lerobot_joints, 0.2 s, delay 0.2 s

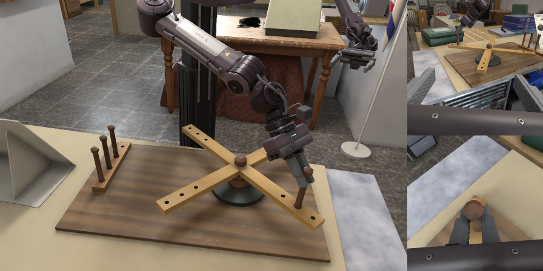R joints 55 34 -75 60 -22 -24 -97, 727 -229 188, 69 6 -73, 9 -100 0, 14. L joints 20 75 -65 79 5 70 -135, 434 319 265, 30 -94 -12, -95 -30 -6, 110. Torso joints 886. Base. Camera 1026 -709 645, -70 46 -55, 54 84 2
{"right_j1.pos": 54.6, "right_j2.pos": 33.9, "right_j3.pos": -74.5, "right_j4.pos": 59.9, "right_j5.pos": -22.1, "right_j6.pos": -24.4, "right_j7.pos": -96.6, "right_grip.pos": 13, "left_j1.pos": 19.9, "left_j2.pos": 74.9, "left_j3.pos": -64.8, "left_j4.pos": 78.8, "left_j5.pos": 4.8, "left_j6.pos": 69.9, "left_j7.pos": -134.7, "left_grip.pos": 100, "t1.pos": 885.7, "forward.pos": 0.0, "left.pos": 0.0, "turn_left.pos": 0.0}

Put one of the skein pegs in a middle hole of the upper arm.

{"right_j1.pos": 54.6, "right_j2.pos": 34.0, "right_j3.pos": -74.5, "right_j4.pos": 60.0, "right_j5.pos": -22.1, "right_j6.pos": -24.5, "right_j7.pos": -96.6, "right_grip.pos": 36, "left_j1.pos": 19.9, "left_j2.pos": 74.9, "left_j3.pos": -64.8, "left_j4.pos": 78.8, "left_j5.pos": 4.8, "left_j6.pos": 70.0, "left_j7.pos": -134.7, "left_grip.pos": 100, "t1.pos": 885.7, "forward.pos": -0.1, "left.pos": -0.1, "turn_left.pos": 0.0}
